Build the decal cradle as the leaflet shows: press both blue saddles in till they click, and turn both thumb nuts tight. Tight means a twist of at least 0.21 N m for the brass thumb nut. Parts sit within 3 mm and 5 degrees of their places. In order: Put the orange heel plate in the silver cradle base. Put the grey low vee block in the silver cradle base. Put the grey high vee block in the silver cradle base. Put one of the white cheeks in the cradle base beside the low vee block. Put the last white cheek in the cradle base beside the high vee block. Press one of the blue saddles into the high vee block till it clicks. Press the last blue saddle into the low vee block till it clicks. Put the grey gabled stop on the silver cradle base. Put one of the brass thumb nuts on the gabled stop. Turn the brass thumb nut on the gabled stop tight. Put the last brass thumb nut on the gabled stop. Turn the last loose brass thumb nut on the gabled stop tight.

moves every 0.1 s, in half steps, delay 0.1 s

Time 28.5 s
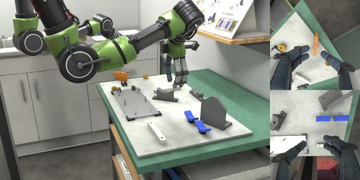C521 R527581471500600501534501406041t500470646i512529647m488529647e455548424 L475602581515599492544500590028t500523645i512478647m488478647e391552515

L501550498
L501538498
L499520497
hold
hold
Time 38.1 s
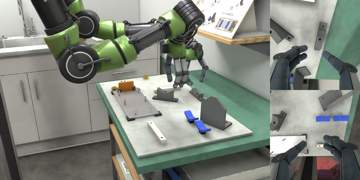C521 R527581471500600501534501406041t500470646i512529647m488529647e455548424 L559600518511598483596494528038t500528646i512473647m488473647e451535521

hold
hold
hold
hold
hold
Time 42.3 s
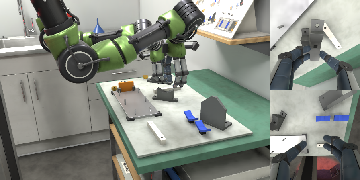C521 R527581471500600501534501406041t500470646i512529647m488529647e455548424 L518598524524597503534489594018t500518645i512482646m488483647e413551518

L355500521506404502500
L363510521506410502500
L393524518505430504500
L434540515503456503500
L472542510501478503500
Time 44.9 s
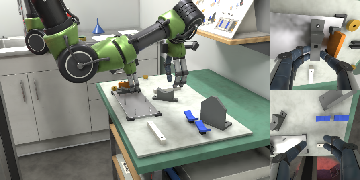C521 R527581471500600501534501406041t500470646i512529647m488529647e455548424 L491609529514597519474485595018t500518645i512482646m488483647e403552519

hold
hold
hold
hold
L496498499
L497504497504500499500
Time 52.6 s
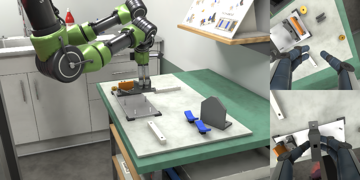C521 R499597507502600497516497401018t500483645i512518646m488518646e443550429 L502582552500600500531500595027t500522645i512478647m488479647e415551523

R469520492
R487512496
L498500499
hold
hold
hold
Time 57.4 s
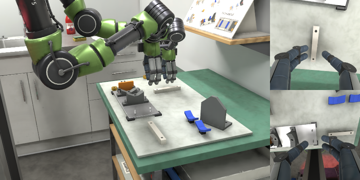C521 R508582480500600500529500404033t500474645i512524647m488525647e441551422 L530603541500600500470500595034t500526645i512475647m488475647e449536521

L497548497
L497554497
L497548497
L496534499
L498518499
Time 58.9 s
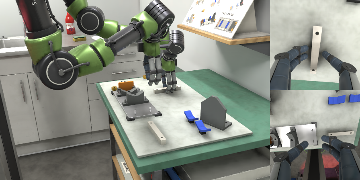C521 R508582480500600500529500404033t500474645i512524647m488525647e441551422 L530615540500600500470500596034t500526645i512475647m488475647e452534521

Lt500495500i500506500m500506500
Lt500495500i500506500m500506500
Lt500495500i500506500m500506500
Lt500495500i500506500m500506500
Lt500495500i500506500m500506500
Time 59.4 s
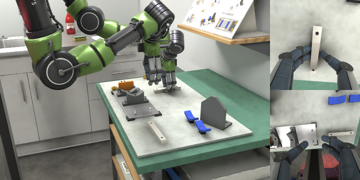C521 R508582480500600500529500404033t500474645i512524647m488525647e441551422 L530615540500600500470500596018t500519645i512483647m488483647e452534521

Lt500499500i500502499m500502499
Lt500492497i500507497m500507497
Lt500484492i500513494m500512494
Lt500478489i500517492m500517493
Lt500480490m500516493
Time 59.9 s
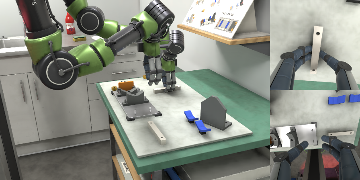C521 R508582480500600500529500404033t500474645i512524647m488525647e441551422 L530615540500600500470500596013t500516645i512486647m488486647e452534521

Li500517493m500517493
hold
L494490498500506500500
L489478494500516500500
L477470486500536500500
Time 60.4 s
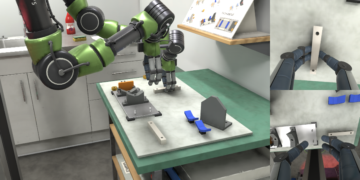C521 R508582480500600500529500404033t500474645i512524647m488525647e441551422 L530615540500600500471500596012t500515644i512486647m488486646e452535521

L459470476498560499500
L445472468498580499500
L439474462498592499500
L437476459498596499500
L436478457497598501500
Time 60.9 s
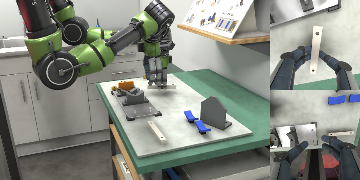C521 R508582480500600500529500404033t500474645i512524647m488525647e441551421 L522609535500600499515501599012t500515644i512486647m488486646e433545519

L434478456497598501500
L434478456497600501500
L436478457497596501500
L440478458500592500500
L453488464500578500500
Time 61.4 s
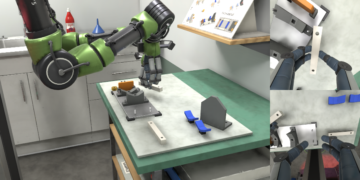C521 R508582480500600500529500404033t500474645i512524647m488525647e441551422 L508605525497600498578503563012t500515644i512486647m488486646e410551519

L466504474500556500500
L481514486498532499500
hold
hold
hold
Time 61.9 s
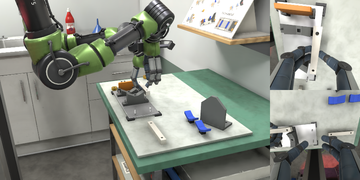C521 R508582480500600500529500404033t500474645i512524647m488525647e442551422 L502605520497600499596503528012t500515644i512486647m488486646e400552520

hold
hold
L496498499499500502500
L492500498501498503500
L490500497501498503500
L490500497501498503500
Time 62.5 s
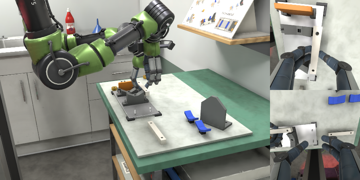C521 R508582480500600500529500404033t500474645i512524647m488525647e441551422 L501605520496600499596504528012t500515644i512486647m488486646e400552520

L494500500
hold
L499502502
L500506500t500482492i500518492
L500508500
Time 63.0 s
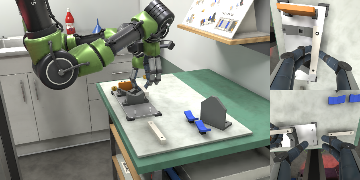C521 R508582480500600500529500404033t500474645i512524647m488525647e441551422 L500606520495600499596505529012t500515644i512486647m488486646e400552520

L498510499
L498512499
L496514499
L498498499
hold
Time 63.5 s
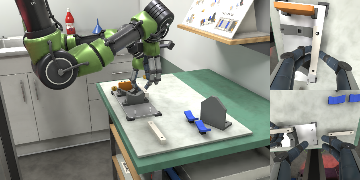C521 R508582480500600500529500404033t500474645i512524647m488525647e442551422 L501607520495600499596505529012t500515644i512486646m488486646e400552520

hold
hold
hold
hold
L496496499
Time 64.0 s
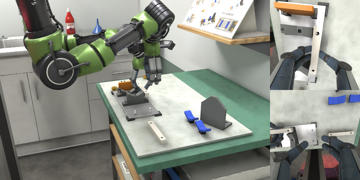C521 R508582480500600500529500404033t500474645i512524647m488525647e442551422 L501606520495600499596505529012t500515644i512486646m488486646e400552520

L496492499
hold
hold
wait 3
L497496497
L497498497501500498500
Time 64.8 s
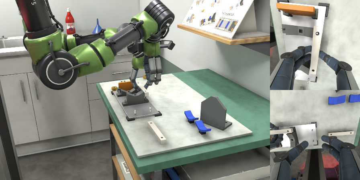C521 R508582480500600500529500404033t500474645i512524647m488525647e442551422 L500606520495600499596505529012t500515644i512486646m488486646e400552520

L497502497
L499506497
L499508497
L499510497
L498510499
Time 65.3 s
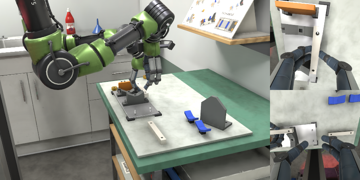C521 R508582480500600500529500404033t500474645i512524647m488525647e442551422 L500607520495600500596504529012t500515644i512486646m488486646e400552520

L498512499
L498512499
L498512499
L498510499
L498508499
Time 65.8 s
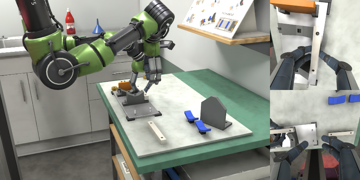C521 R508582480500600500529500404033t500474645i512524647m488525647e442551422 L500610520495600500596504529012t500515644i512486646m488486646e399552520

hold
hold
hold
R515498505501488484500i500501500 Lt500486495i500514495m500513495
R534496511500472466500 L498496499t500495498i500505498m500505498
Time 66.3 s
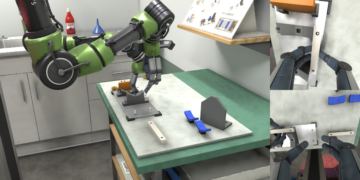C521 R508582480500600500529500404033t500474645i512524647m488525647e442551422 L500610520496600500596504529012t500515644i512486646m488486646e399552520

R557488520501454444500 Lt500501500i500499500m500499500
R572480525502438427500 L498490499t500502500i500498500m500498500
R572472531501428418500 L497474501t500503500i500497500m500497500
R566464536499424418500 L496452505500498500500t500504500i500496500m500496500
R555458539495422418500 L486428523500490500500t500511500i500489500m500489500
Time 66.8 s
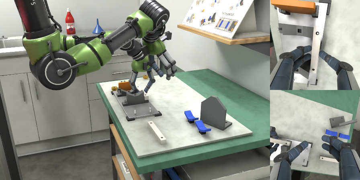C521 R524578486548587513563476426033t500474645i512525647m488525647e439551421 L500607520496600500595504529019t500519645i512483647m488483647e399552520

R544456539491422422500 L472414548500482500500t500508500
R531454541488424425500 L456426585501470498500
R520454542485426430500 L443448614501460498500
R507456542483428434500 L435470630500454500500t500501501
R500462540480430439500 L433480636502452501500
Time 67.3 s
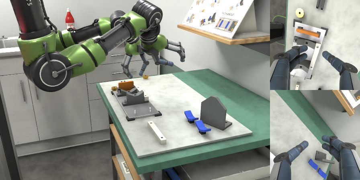C521 R532567496572555542568433470033t500474645i512525647m488525647e436552420 L491593538497600498587503550037t500527645i512473647m488473647e393552519

R491470535478432443500 L433480638502450501500
R483476532478432445500 L432478640503450499500
R476482530477434448500 L430476639503448499500
R470486528476436450500 L430478639504450499500
R465490524473438452500 L431482637504450501500
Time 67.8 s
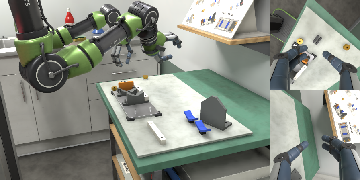C521 R529562503564537567544410508033t500474645i512525647m488525647e435552419 L479589565499600497565503576038t500528646i512473647m488473647e391552517

R459494523473438454500 L431486637504450501500
R457498518472438455500 L431486636504448501500
R453504515470436457500 L434484634504450499500
R453510508470436457500 L434482634504450499500
R455514504468436456500 L432480634504450501500
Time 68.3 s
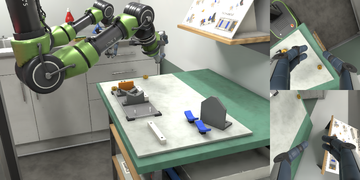C521 R520562508539535585500408539033t500474645i512525647m488525647e433552417 L464586594500600498533502594038t500528646i512473647m488473647e397552520

R453520496465434457500 L433478630504450501500
R451524489461434458500 L440478622504454501500
R448528479459432458500 L451480600504464501500
R448530473457428457500 L464486573502474501500
R451534461453426456500 L478490541502484501500
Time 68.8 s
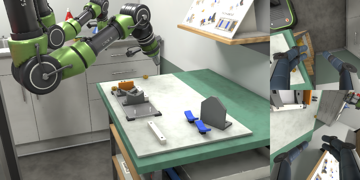C521 R508568506507554584445432548033t500474645i512525647m488525647e431552416 L451581621500600499499501600038t500528646i512473647m488473647e406551534

R457536451451424457500
R463540440446422458500
R468540431442420458500
R477536421436418457500
R486532412434416458500
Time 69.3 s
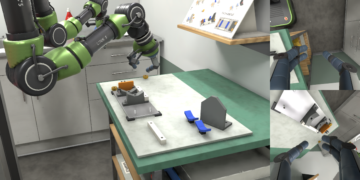C521 R500576495488581557409468527033t500474645i512525647m488525647e429552414 L450581624500600500496500600038t500528646i512473647m488473647e407550536

R498524407431418459500
R504520409432422462500
R507514425443438469500
R506508443459454476500
R505504466477474486500
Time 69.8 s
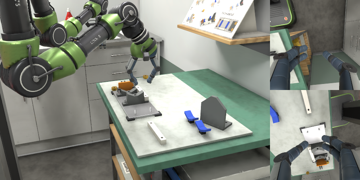C521 R500582476495600507402497480033t500474645i512525647m488525647e426552412 L450581624500600500496500600038t500528646i512473647m488473647e407550536

R501500484490488493500
hold
hold
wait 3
R499500497 L499498496
hold
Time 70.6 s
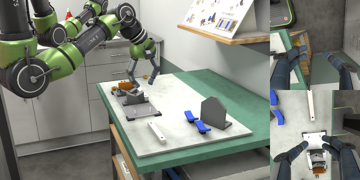C521 R501582473500600500404500473033t500474645i512525647m488525647e425552410 L450581624500600500496500600038t500528646i512473647m488473647e407550536

hold
hold
B500499500
B500491500
B500476500
B500461500
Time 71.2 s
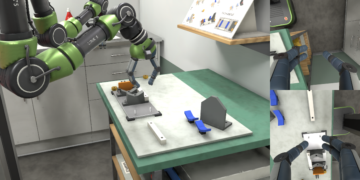C521 R501582472500600500404500473033t500474645i512525647m488525647e425552409 L451581623500600500496500600038t500528646i512473647m488473647e407550534

B500453500
B500453500
B500459500
B500473500
B500490500
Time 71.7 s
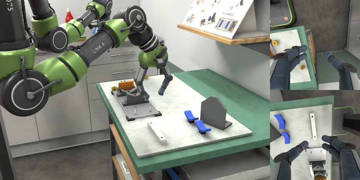C521 R509582445500600501404500473033t500474645i512525647m488525647e432552384 L458580596500600501496499600038t500528646i512473647m488473647e415550510

hold
hold
hold
hold
hold
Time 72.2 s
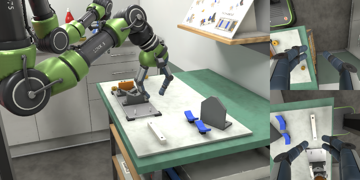C521 R508582448500600500404500473033t500474645i512525647m488525647e432552385 L458582599500600500496500600038t500528646i512473647m488473647e415550510

hold
hold
hold
hold
hold
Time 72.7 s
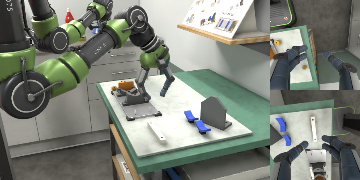C521 R509582447500600500404500473033t500474645i512525647m488525647e432552385 L458581598500600500496500600038t500528646i512473647m488473647e415550510

hold
R499504496
R501526496
R501554496
R500588494
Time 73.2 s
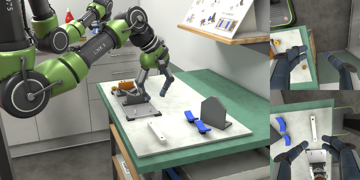C521 R509584447500600500404500473033t500474645i512525647m488525647e432552384 L458581598500600500496500600038t500528646i512473647m488473647e415550510

R497614491
R497626491
R497620495
R499596497
R501566498
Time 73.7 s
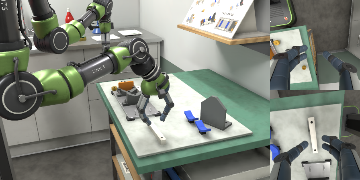C521 R509606446499600500404499473033t500474645i512525647m488525647e429552382 L458581598500600500496500600038t500528646i512473647m488473647e415550510

R500536500
hold
hold
R499500497
hold
hold
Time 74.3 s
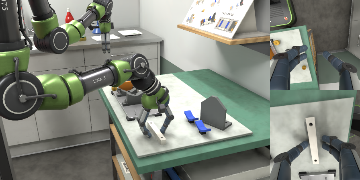C521 R509615446500600500404500473033t500474645i512525647m488525647e429552382 L458581598500600500496500600038t500528646i512473647m488473647e415550510

R502498501
R504498501
hold
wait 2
Rt500504500i500495500m500495500
Rt500505500
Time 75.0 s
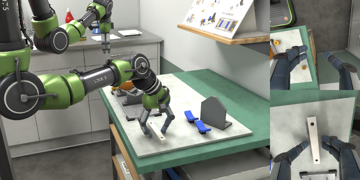C521 R510615446500600500404500473033t500474645i512525647m488525647e430552382 L458581598500600500496500600038t500528646i512473647m488473647e415550510

Ri500495500m500494500
Rt500505500i500495500m500494500
Rt500505500i500495500m500494500
Ri500495500m500494500
Rt500505500i500494500m500494500
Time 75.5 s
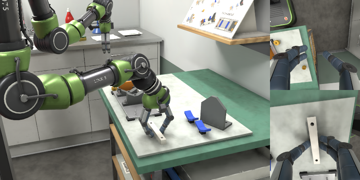C521 R510615446500600500404500473019t500481645i512518647m488517647e430552382 L458581598500600500496500600038t500528646i512473647m488473647e415550510

Rt500499500i500495500m500499500
Rt500499500i500497500
Rt500508497i500494498m500492497
R497496501t500518493i500489495m500486495
R491482510t500523489i500485493m500482492
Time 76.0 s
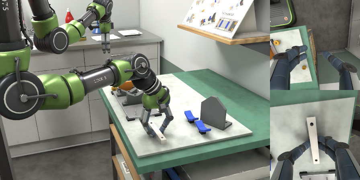C521 R510615446500600500404500473014t500483645i512514647m488514647e430552382 L458581598500600500496500600038t500528646i512473647m488473647e415550510

R481464526t500521490i500485493
R468446555i500484493
R454436584499500502500m500482492
R446432604
R445432615
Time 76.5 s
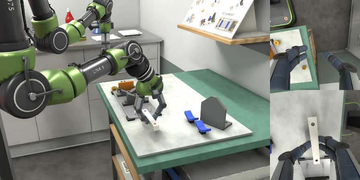C521 R503605459500600500404500473012t500485644i512514647m488514647e434552385 L458581598500600500496500600038t500528646i512473647m488473647e415550510

R443430618
R443428620501500504500
R440428622
R440428623
R440434622499498504500
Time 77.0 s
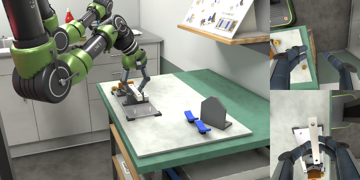C521 R491590486498600500404498473012t500485644i512514647m488514647e442551403 L458581598500600500496500600038t500528646i512473647m488473647e415550510

R442444616
R446472609
R450502597501500503500
R461538576
R473564552
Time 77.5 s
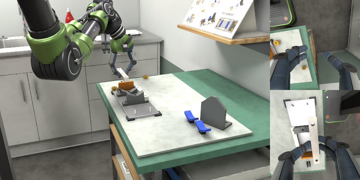C521 R480585507497600499404497472012t500485644i512514647m488514647e444547419 L458581598500600500496500600038t500528646i512473647m488473647e415550510

R483580528
R490582512
R495574503
R498560499
R499538497
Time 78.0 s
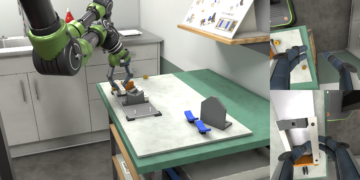C521 R478601513496600499404496472012t500485644i512514647m488514647e444545424 L458581598500600500496500600038t500528646i512473647m488473647e415550510

R499518497500500500500
R499504497
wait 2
R501498498
R503500497
R508502496501498503500
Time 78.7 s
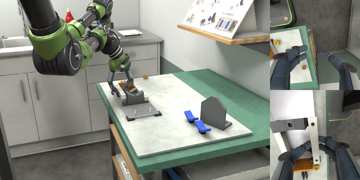C521 R478605513496600499404496472012t500485644i512514647m488514647e444545424 L458581598500600500496500600038t500528646i512473647m488473647e415550510

R508502496
R505502497t500519492i500483492
R501502498499500502500
R499502497
R499504497
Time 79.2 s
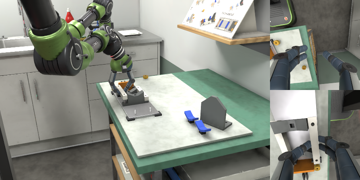C521 R479606513494600499404494471012t500485645i512514646m488514647e445545424 L458581598500600500496500600038t500528646i512473647m488473647e415550510

R499508497
R499510497
R499512497
R497514495
R497512497
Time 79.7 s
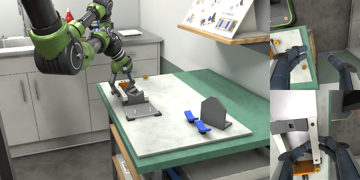C521 R479607513494600499404494472012t500484645i512513646m488513647e445544425 L458581598500600500496500600038t500528646i512473647m488473647e415550510

R497510497
R497510497
hold
hold
hold
